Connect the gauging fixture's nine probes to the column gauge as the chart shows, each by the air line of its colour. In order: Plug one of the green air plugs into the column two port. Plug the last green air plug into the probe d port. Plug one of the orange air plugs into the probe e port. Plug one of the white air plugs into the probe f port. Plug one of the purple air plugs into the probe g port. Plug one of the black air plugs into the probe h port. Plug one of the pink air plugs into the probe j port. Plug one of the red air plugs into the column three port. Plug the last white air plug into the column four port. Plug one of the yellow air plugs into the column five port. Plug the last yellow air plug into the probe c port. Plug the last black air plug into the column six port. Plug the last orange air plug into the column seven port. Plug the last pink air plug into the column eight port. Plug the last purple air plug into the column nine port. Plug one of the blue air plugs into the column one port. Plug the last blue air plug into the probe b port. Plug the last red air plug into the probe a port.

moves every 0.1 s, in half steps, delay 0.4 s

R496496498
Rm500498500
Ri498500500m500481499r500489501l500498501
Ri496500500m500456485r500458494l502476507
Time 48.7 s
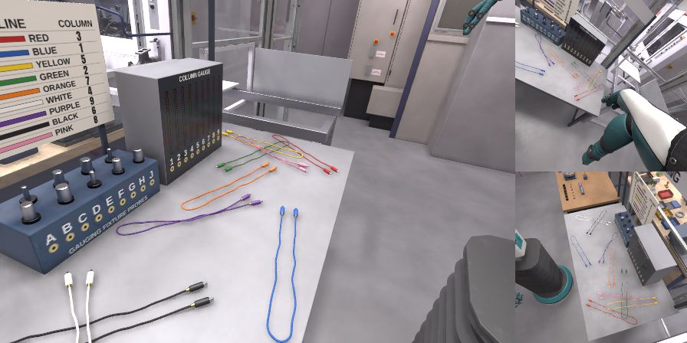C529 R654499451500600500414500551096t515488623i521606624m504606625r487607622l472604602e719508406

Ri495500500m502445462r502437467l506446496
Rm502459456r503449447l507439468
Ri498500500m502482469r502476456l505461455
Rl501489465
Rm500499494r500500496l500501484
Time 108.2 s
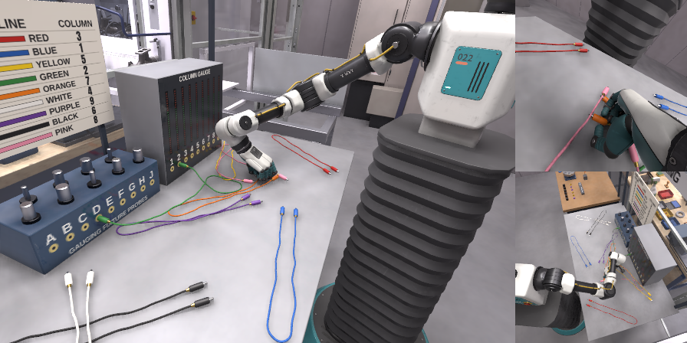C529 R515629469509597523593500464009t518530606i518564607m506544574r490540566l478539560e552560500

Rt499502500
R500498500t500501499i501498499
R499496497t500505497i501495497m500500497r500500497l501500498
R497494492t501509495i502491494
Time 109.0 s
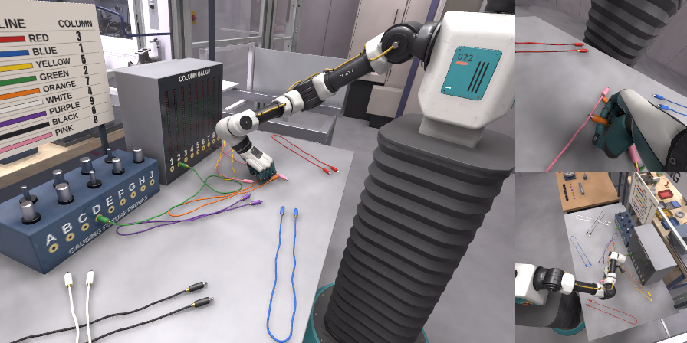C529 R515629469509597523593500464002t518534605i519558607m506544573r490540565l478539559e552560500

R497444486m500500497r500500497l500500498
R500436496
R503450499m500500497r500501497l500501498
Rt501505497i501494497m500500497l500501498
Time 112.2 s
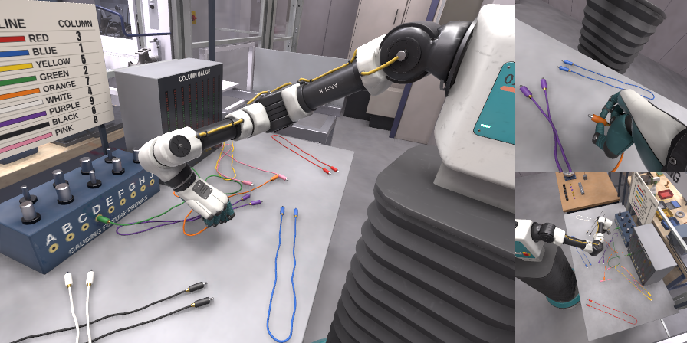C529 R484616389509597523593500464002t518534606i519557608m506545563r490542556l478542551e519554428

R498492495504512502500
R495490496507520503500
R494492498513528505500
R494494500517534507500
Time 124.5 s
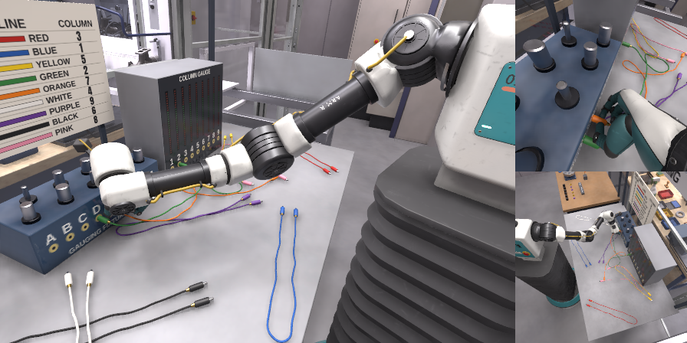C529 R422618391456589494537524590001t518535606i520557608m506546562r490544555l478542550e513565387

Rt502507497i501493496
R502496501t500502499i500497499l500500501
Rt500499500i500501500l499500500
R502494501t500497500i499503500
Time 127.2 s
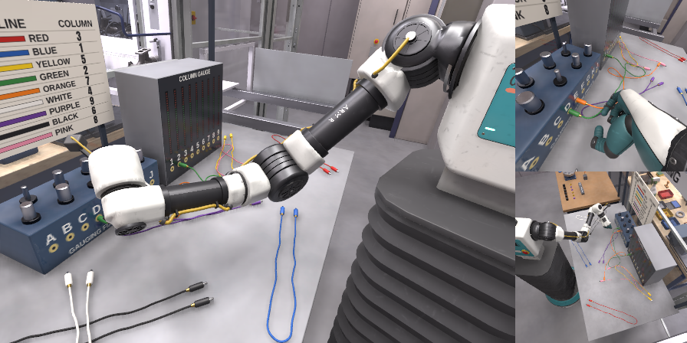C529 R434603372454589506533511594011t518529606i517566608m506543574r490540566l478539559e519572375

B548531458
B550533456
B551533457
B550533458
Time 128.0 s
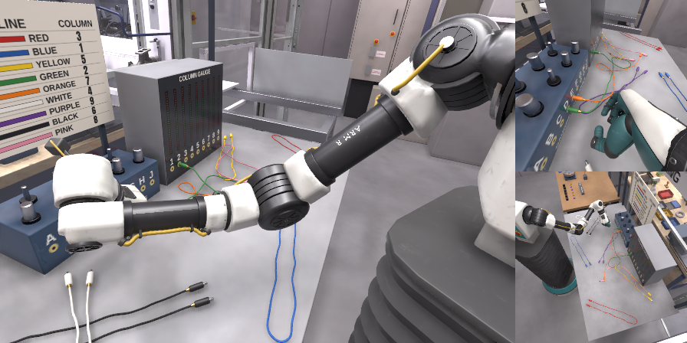C529 R432603367457589516553511584011t518529606i517566608m506543574r490540566l478539559e516572352

B533522471
B526518477
B520514482
B514510488
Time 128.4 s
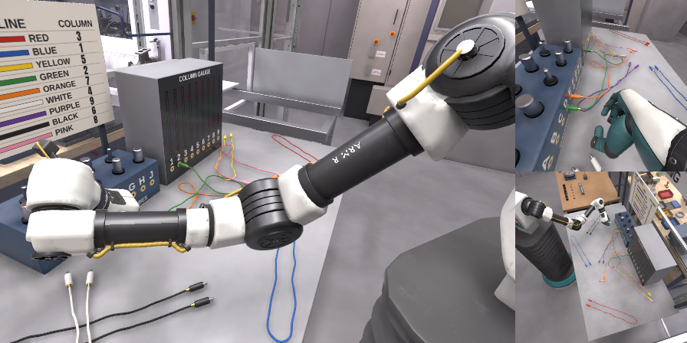C529 R430603364459589521562510577011t518529606i517566608m506543574r490540566l478539559e512572339

B507505494
hold
hold
hold
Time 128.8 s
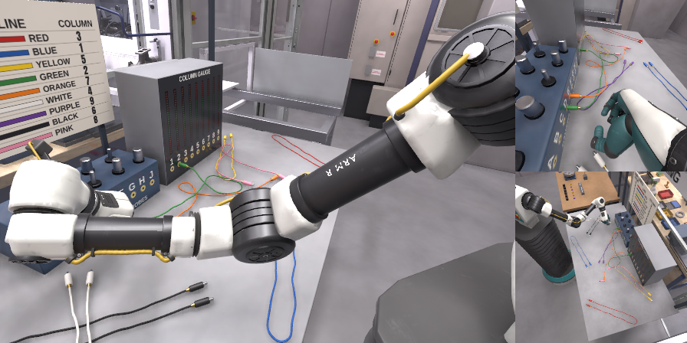C529 R429603363461589524568510573011t518529606i517566608m506543574r490540566l478539559e509572333

hold
hold
hold
hold
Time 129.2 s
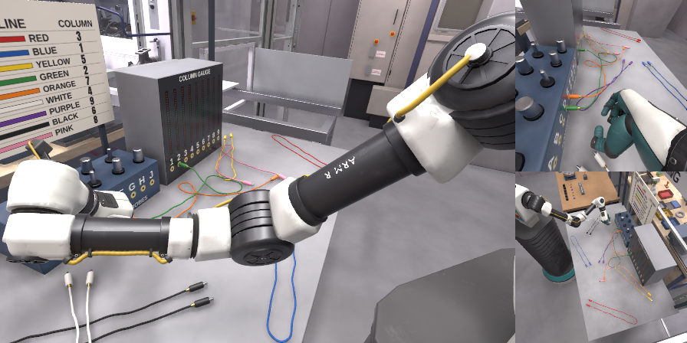C529 R429603363461589524569511572011t518529606i517566608m506543574r490540566l478539559e509572332

hold
R508508475504500502500
R513520447508498501500
R517538416515496500500
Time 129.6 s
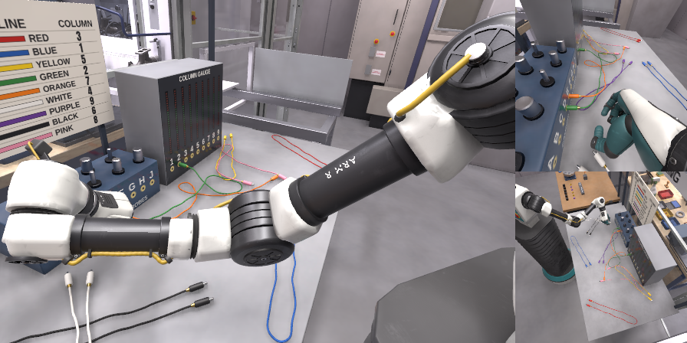C529 R429603363461589524569510572011t518529606i517566608m506543574r490540566l478539559e509572331

R517548405520494499500
R517550412517494501500
R513544432513496501500
R507532462508498501500
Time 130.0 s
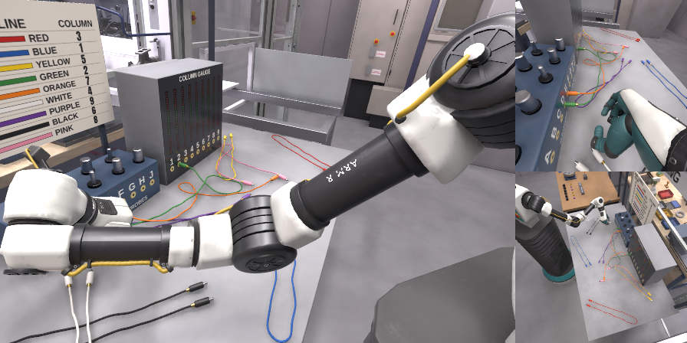C529 R429605358461588526568509572011t518529606i517566608m506543574r490540566l478539559e510574327

R502520486
R501506498
hold
hold
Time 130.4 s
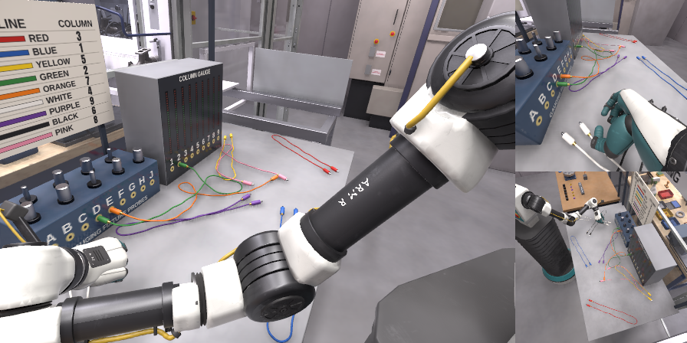C529 R432614342460585534566501575011t518529606i517566608m506543574r490540566l478539559e514578313

hold
R484514513
R466530529
R461538536
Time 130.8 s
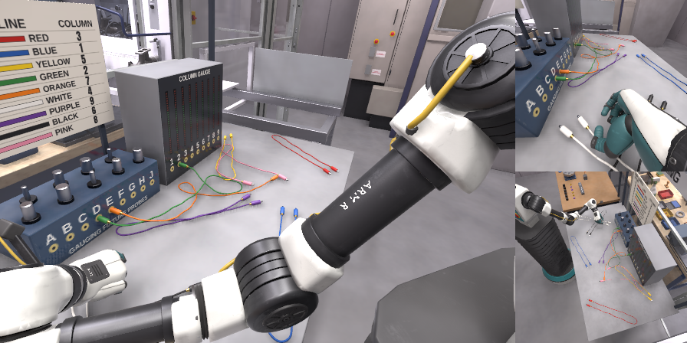C529 R432617341459584536566500576011t518529606i517566608m506543574r490540566l478539559e514578311

R469538528
R483532515
R493524506
R502514501
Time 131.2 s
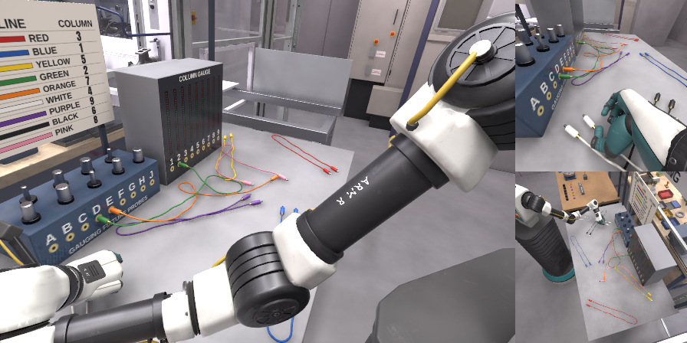C529 R428622344460584536566499575011t518529606i517566608m506543574r490540566l478539559e510576311

R503510499
hold
Rt499500500
Ri500499500
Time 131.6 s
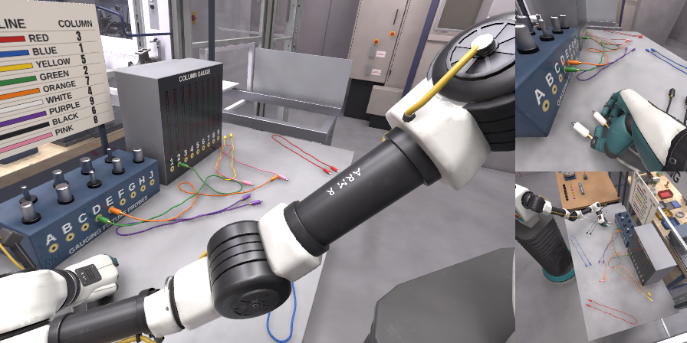C529 R424628347460584536566499575011t518529606i517566608m506543574r490540566l478539559e505571310

hold
hold
hold
R503502499t499505500i500495500
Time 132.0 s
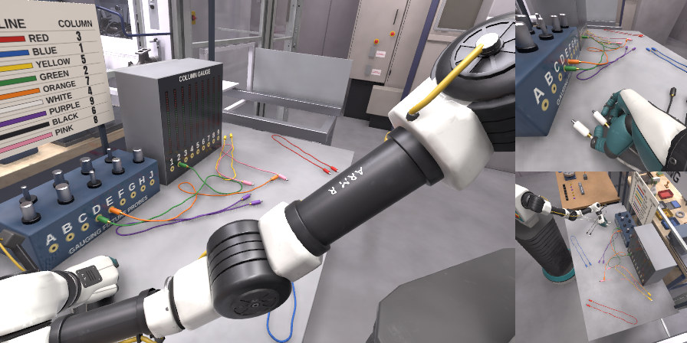C529 R424629347459584536566500575011t518529606i518565607m506543574r490540566l478539559e504571310

hold
R503500499500500500500
Ri501495500
R506498500
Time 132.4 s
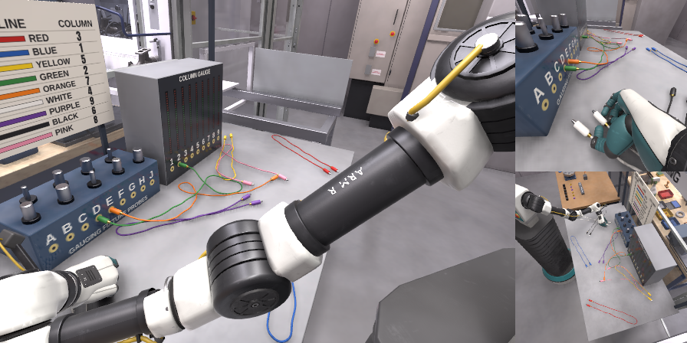C529 R424629347459584536566500575010t518529606i518565607m506543574r490540566l478539559e504571310

R506496500t500500499i500498499
R504494500t500506497i501494497m500500497r500500498l501500498
R504486500t501511495i502490494r500500497
R503470499t500508497i501493497m500500497l501500497
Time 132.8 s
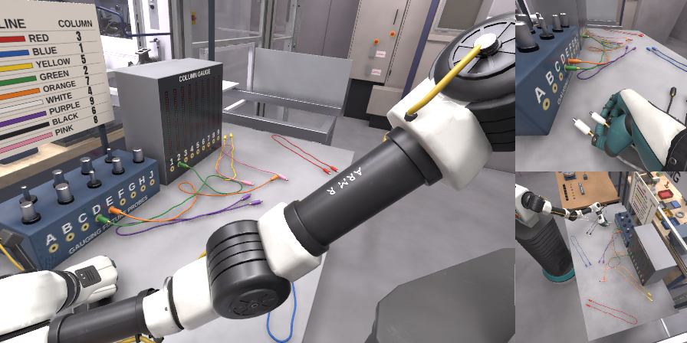C529 R424628347459584535566500576004t518532606i518559608m506543574r490540566l478539559e504571310

R503454499t500504499i500496499m500500497r500500497
R503442499t501504499m500500497r500500497l501500498
R504440500i501495498m500500497r500500497l500500498
R503456499m500500497r500500497l500500498
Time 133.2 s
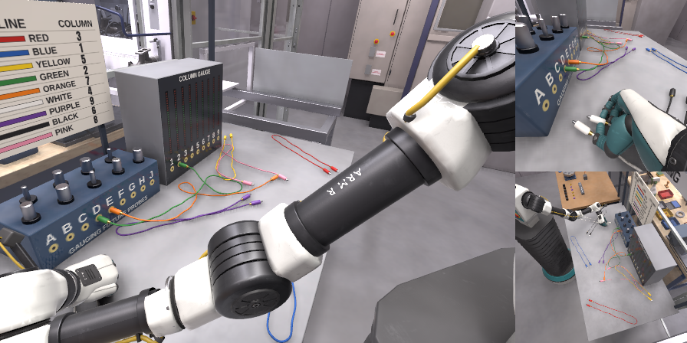C529 R424627347459584535566500576001t517534605i519557607m507543572r490540564l479539558e505571310

R503478499
Rm500500497r500501497l500501498
hold
Rm500500497l500501498
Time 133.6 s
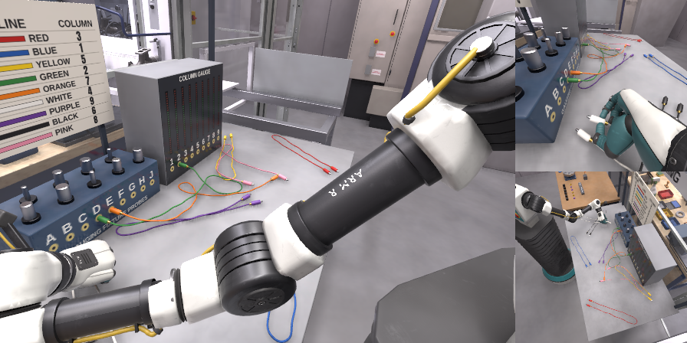C529 R424617347459584535565500576001t517534606i518557608m507543568r490540561l479540555e506573312

R505488509m500501498r500501498l500501498
R510472523
R516460550497496503500
R523460575492486508500m500501499r499502499
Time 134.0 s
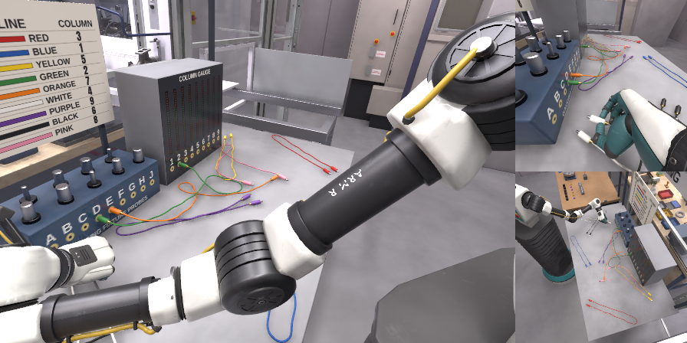C529 R424616347459584535566500576001t517534606i519557608m507543565r490541558l479541553e506573313

R528470596488478508500
R530482605485474509500
R529492607485474511500
R528500605485474509500
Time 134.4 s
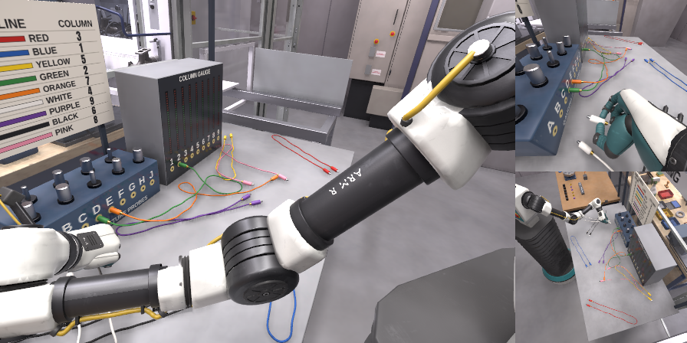C529 R426611354458584534564502577001t517534606i519557608m507544563r490542556l478541551e508574317

R525510603485474509500t501505498i501495497
R520520603484474507500t501506497i501494497
R511528589487480505500t501507496i501493496
R500528569t501508496i502492495
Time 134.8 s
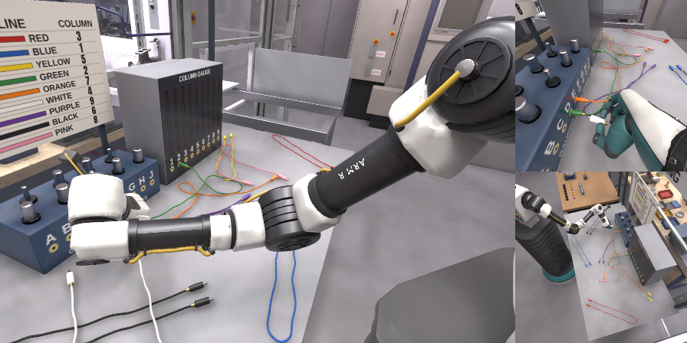C529 R431609374447583517550513586002t517534606i519557608m507545562r490543556l478541551e521576343

R493524544t501509496i502491495
R488516523t501510495i502490494
R491506507500500500500
R497502501t501508497i501492496
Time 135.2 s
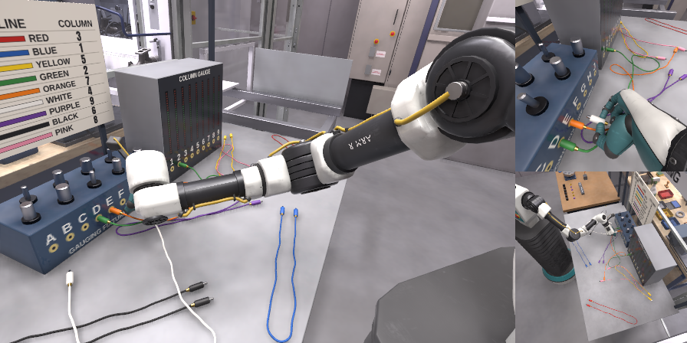C529 R433614392442582501535523591001t518535606i518557608m507545562r490543556l478541551e533564369

R500496500t501505498i501494497
hold
hold
hold
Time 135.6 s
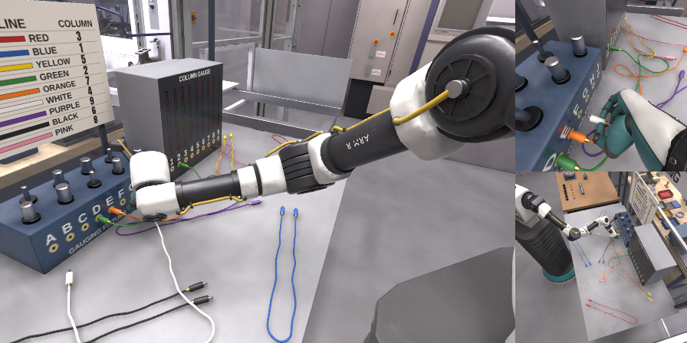C529 R431617397442582501535524591001t517535606i519557608m507545562r490543556l478541551e531563368

hold
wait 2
R501498498
hold
hold
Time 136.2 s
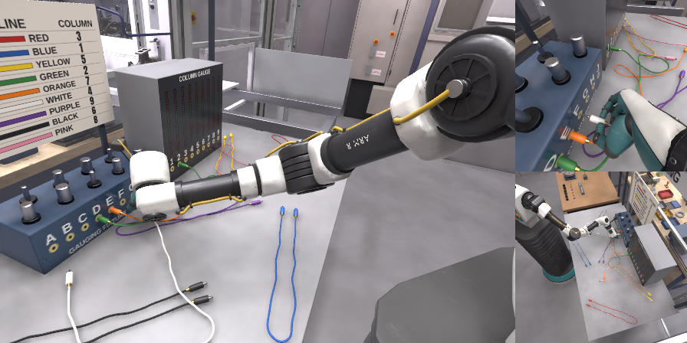C529 R431617397442582501535524591001t518535606i519557608m507545562r490543556l478541551e531563368

hold
R491496501
R481496503
R480496502
R487496501
R493496501
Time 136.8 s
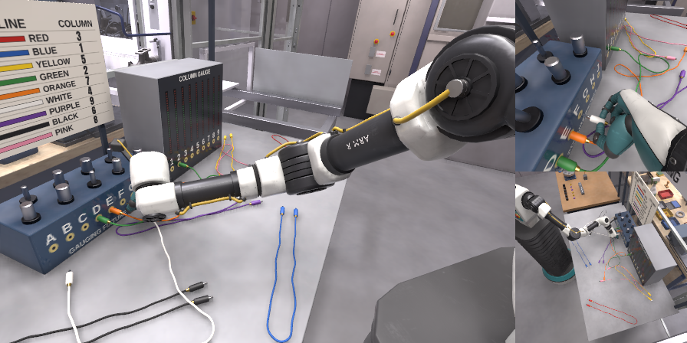C529 R431618397442582501535524591001t518535606i519557608m507545562r490543556l478541551e531564368

R497494501
R496494500
R496492498t501507497i501492496
Rt501508496i501491495
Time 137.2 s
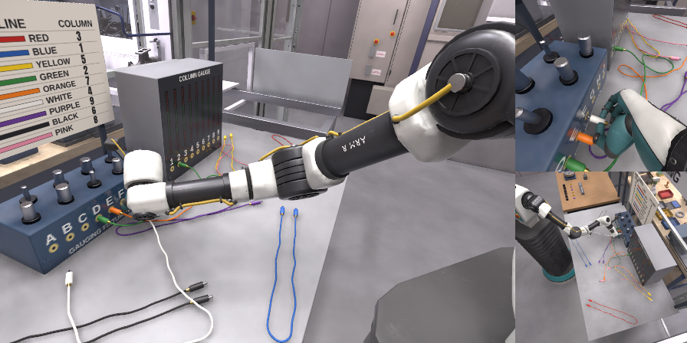C529 R428618398442582501535524591002t518535606i519557608m507545562r490543556l478541551e527565365

Rt502509496i502490495
Rt501510495i502489494
Rt502512494i503488493
hold
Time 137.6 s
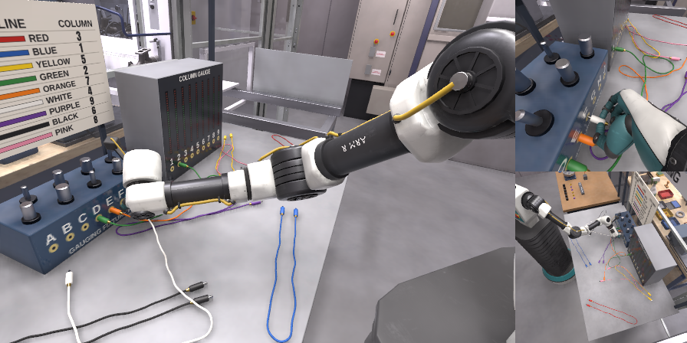C529 R427617398442582501535524590001t517535606i518557608m507545562r490543556l478541551e526565364

R496494498t502515492i502485490
R491494496t502518489i498481486
R489494495i498481486
R489496495t505518490i502480486
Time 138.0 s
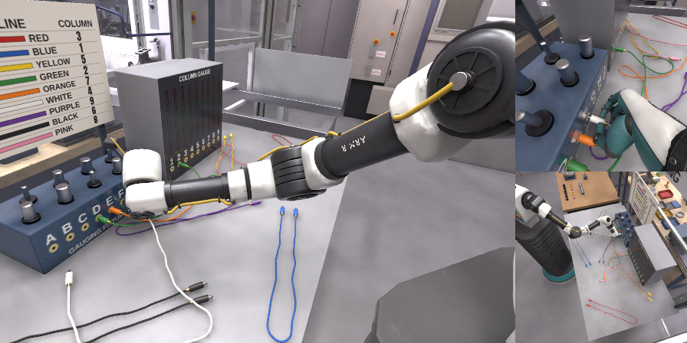C529 R427617399442582501535524590001t518535606i522558609m507545562r490543556l478541551e526565364

R487494499
R485494500
R482492501t505518489
R481490499
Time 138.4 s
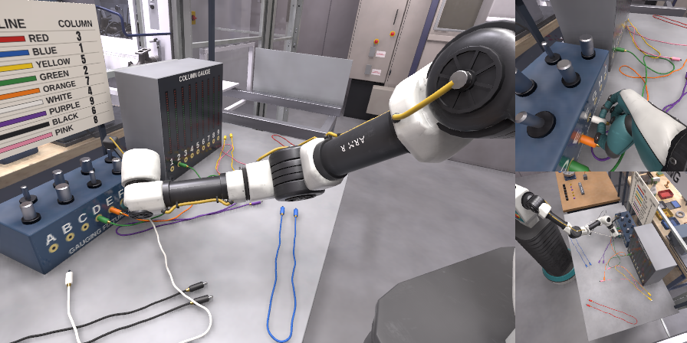C529 R426617399442582501535524590001t516536606i519558609m507545562r490543556l478541551e526565364

R486490498
R497494497
R506496496
hold
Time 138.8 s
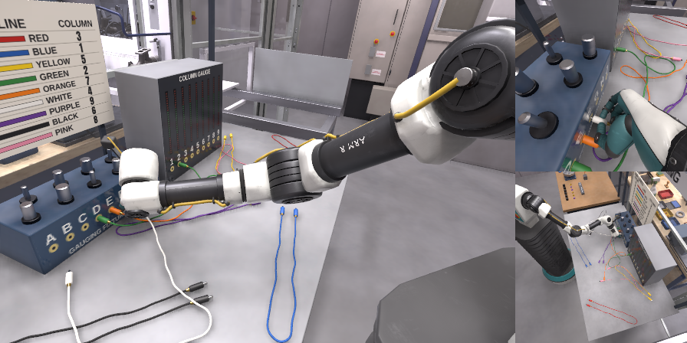C529 R425617399443582501536524590000t516536606i518558609m507545562r490543556l478541551e524565362

hold
R502496496t504517490i504482488
Rt502508496i502491495
R503494499t500499500i500501500
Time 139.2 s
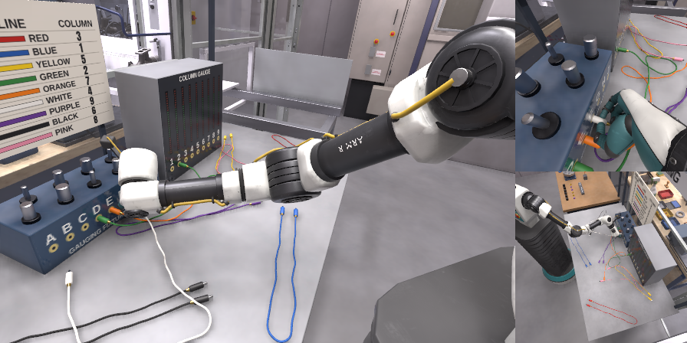C529 R425617399442582501535524590001t517536606i518558609m507545562r490543556l478541551e524565362

R505490498t500497501i500502500
R509484499500498500500t500495501i499505500
R516478498503494499500t500493500i499508499m500499504r500499502l500499502
R520474498505482493500t500496499i499506499m500499506r500498506l501498505
R524476495506470490500i500503499r500499504l500499504
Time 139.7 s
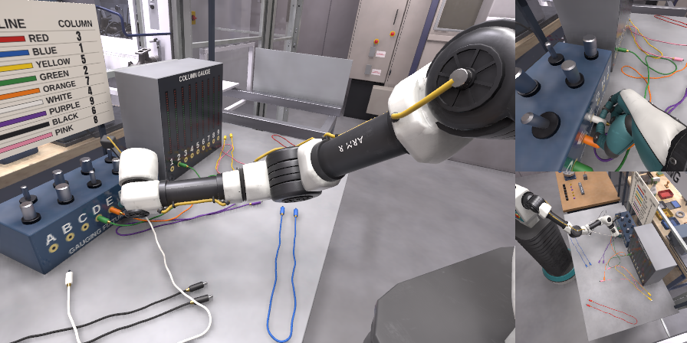C529 R425617399442582501535524591002t517535606i518558609m507545562r490543556l478541551e524565363

R522478494507464483500m500500506r500497504
R520484493508464482500i500499500m500500506r500498504l500500502
R516486492507464477500
R515488491506466474500
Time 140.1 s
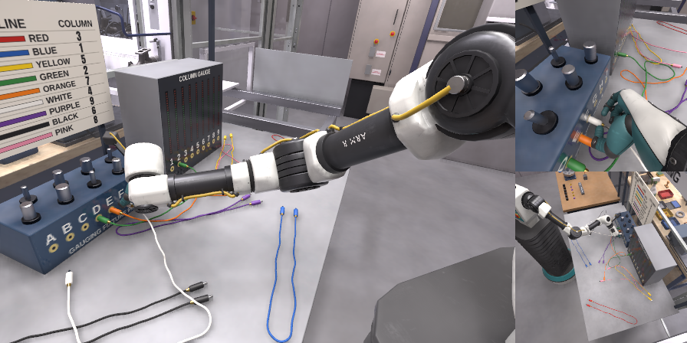C529 R428614399444583498529521593011t517529606i517566608m507544567r490541559l478540554e528562368

R514486493505468472500t500500501r500500502l501500502
R514488493506470470500
R514488493504470469500r500501501
R515490489504470469500r500501501l500500501
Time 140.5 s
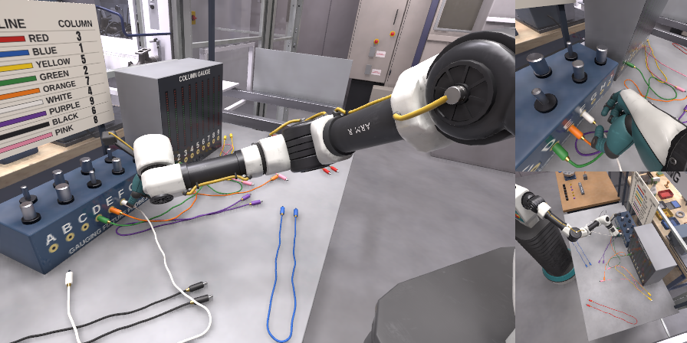C529 R432611398457590490507514599010t517529606i517565608m507544573r490539564l478540557e532555376

R517490490503470471500m500500501
R518490488501468472500
R520490489498468473500
R520490489498466473500l501499501
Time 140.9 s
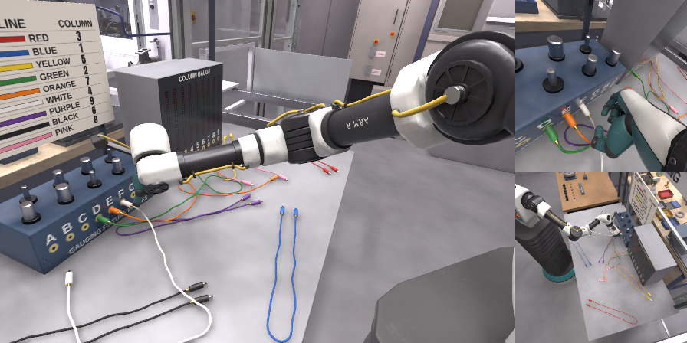C529 R435610396479597486489511599010t517529607i517565608m507544574r490540565l479540558e531551378

R522490488497466475500
R521490487495466474500
R523490486495466476500
R523490486493466475500
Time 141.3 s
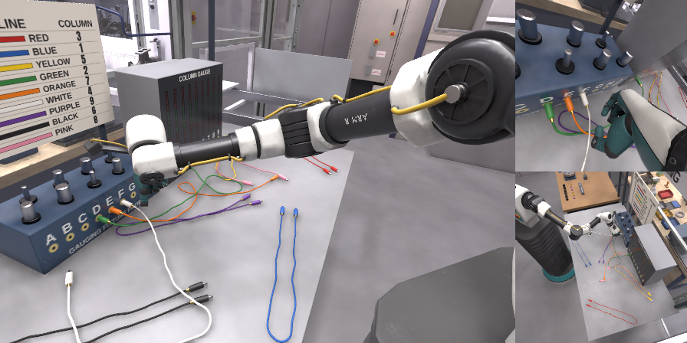C529 R440609394501599485470515594010t517529607i517565608m507544574r490540566l478540559e529549379

R526492485492464477500
R524492484492464477500
R524492484491464479500
R524492484489464478500
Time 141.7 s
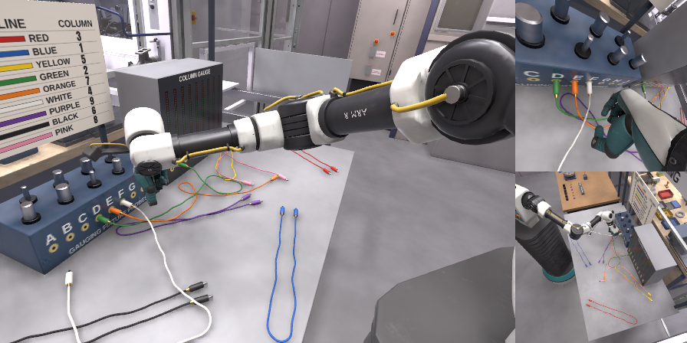C529 R444608392521597484452524585010t517529607i517565608m507544574r490540566l479539560e529545380

R526492485489464480500
R527492483489464480500
R527494483489464480500
R527492483488464482500
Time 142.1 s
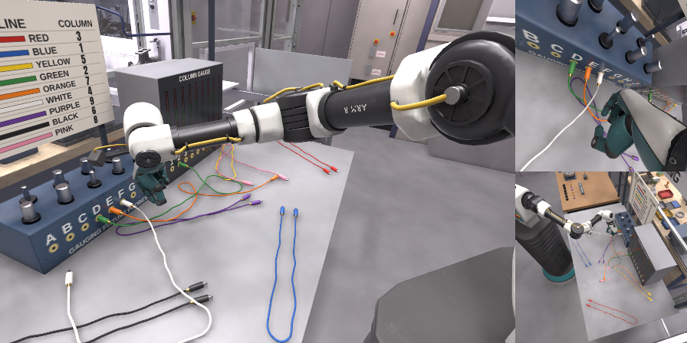C529 R450607389539591486438537569010t517529607i517565608m507544574r490540566l479539560e528542382

R527494483485464483500
R527492483485464483500
R527494481485464485500
R525492482485464485500
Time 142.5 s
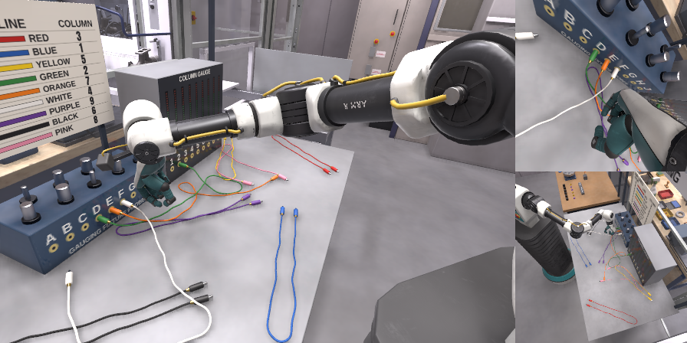C529 R455606387554584491429551549010t517529607i517565608m507544574r490540566l479539560e528539383

R527494483482464486500
R527496481482464486500
R527494481481464488500
R525494480481464488500
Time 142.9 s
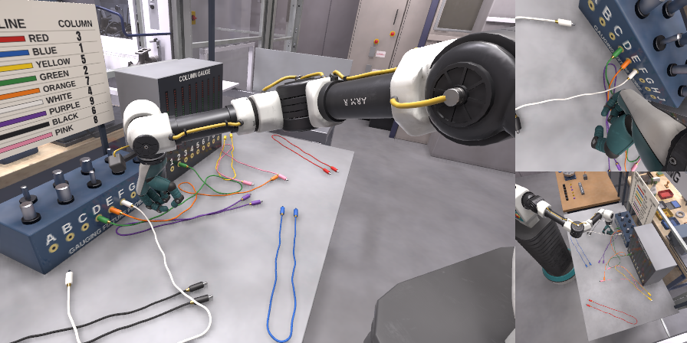C529 R460605384564577498426562525010t517529607i517565608m507544574r490540566l479539560e527537384

R525494482481466488500
R525494482480466490500
R527494483478466491500
R526494485478464491500
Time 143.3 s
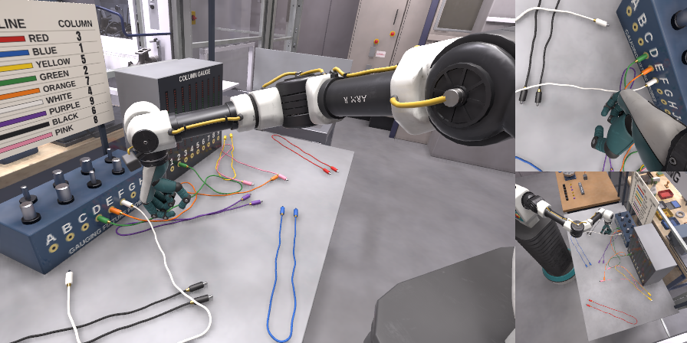C529 R465605381570571505429570498010t517529607i517565608m507544574r490540566l479539560e527535384

R524494484477464493500
R525494482476466495500
R525494482476466495500
R524494484476466495500
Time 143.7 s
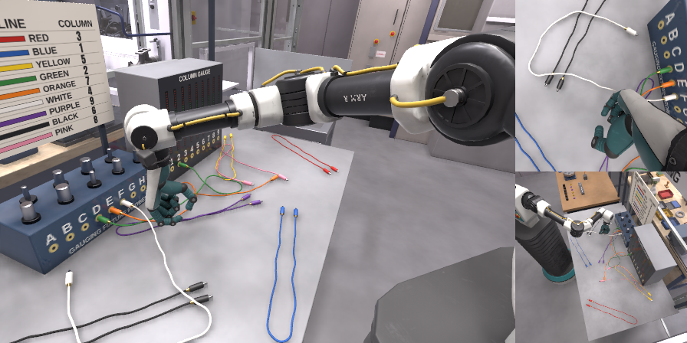C529 R470604378573567513438573472010t517529607i517565608m507544574r490540566l479539560e527534384

R522496483474466496500
R521494485474468496500
R521496485473468498500
R521494485472468499500
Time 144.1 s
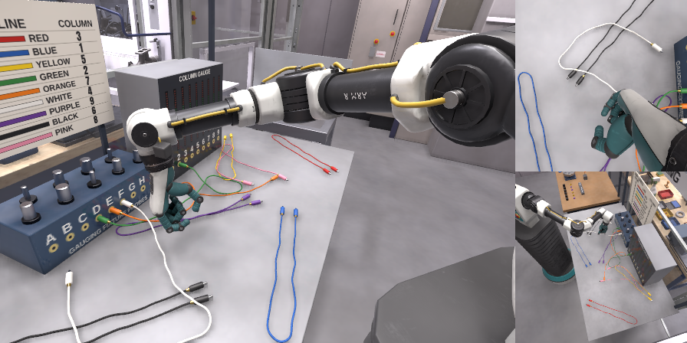C529 R474604375572567520451569447010t517529607i517565608m507544574r490540566l479539560e527533385

R522494488471470501500
R521494487471472501500
R518494488468474504500
R516496487467476506500
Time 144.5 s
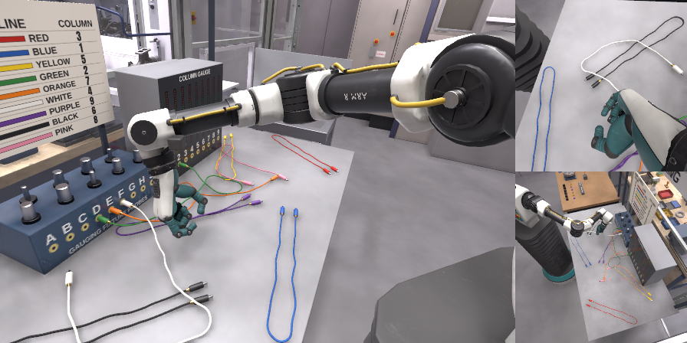C529 R478604372568569524466558426010t517529607i517565608m507544574r490540566l479539560e527533385

R515494489464478509500
R517494490464480509500
R516494492466478510500
R515494491468476509500
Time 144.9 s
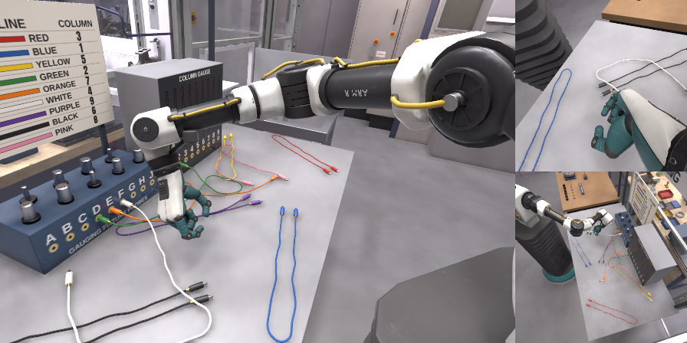C529 R481603370562575521482540410010t517529607i517565608m507544574r490540566l479539560e527530386

R515494489469472507500
R518494488472470506500
R519494486481472505500
R518494488488478502500
